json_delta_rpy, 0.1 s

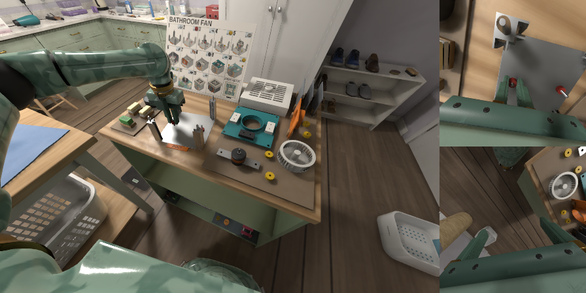R 419 -359 1113, 0 0 -100, 50 87 0, 110. L 562 299 891, 0 0 -100, 0 -100 0, 17. Base. Head 14 51. Camera 185 19 1264, 61 16 -78, 25 -97 0

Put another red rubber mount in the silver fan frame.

{"left": {"position": {"x": 0.1, "y": 0.0, "z": -3.6}, "grip": 0.11}}
